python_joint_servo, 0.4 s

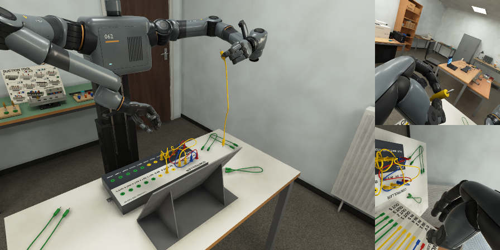R joints 88 69 -115 141 164 23 -143, 389 -35 319, 70 24 -67, -33 94 0, 24, tips 17 27 123, 25 67 125, 6 67 125, -13 40 67. L joints 47 92 -58 95 -5 63 146, 509 218 594, -41 -78 -46, -82 54 -17, 1, tips 17 -33 107, 25 -56 109, 6 -45 65, -13 -42 58. Torso joints 901. Base. Camera 1104 -448 763, -68 57 -46, 63 77 2
right.servo_j([1.537, 1.210, -2.010, 2.460, 2.864, 0.408, -2.497])
right.gripper.move(0.024)
right.move_thumb(0.017, 0.027, 0.123)
right.move_index(0.025, 0.067, 0.125)
right.move_middle(0.006, 0.067, 0.125)
right.move_ring(-0.013, 0.040, 0.067)
left.servo_j([0.813, 1.603, -1.018, 1.652, -0.084, 1.106, 2.543])
left.gripper.move(0.001)
left.move_thumb(0.017, -0.033, 0.107)
left.move_index(0.025, -0.056, 0.109)
left.move_middle(0.006, -0.045, 0.065)
left.move_ring(-0.013, -0.042, 0.058)
torso.move(0.901)
base.move(0.000, 0.000, 0.000)

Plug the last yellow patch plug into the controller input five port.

right.servo_j([1.537, 1.211, -2.010, 2.460, 2.863, 0.407, -2.497])
right.move_index(0.026, 0.067, 0.125)
right.move_ring(-0.013, 0.041, 0.067)
left.servo_j([0.921, 1.515, -1.022, 1.671, -0.158, 1.073, 2.659])
left.gripper.move(0.000)
left.move_thumb(0.018, -0.037, 0.106)
left.move_index(0.025, -0.052, 0.106)
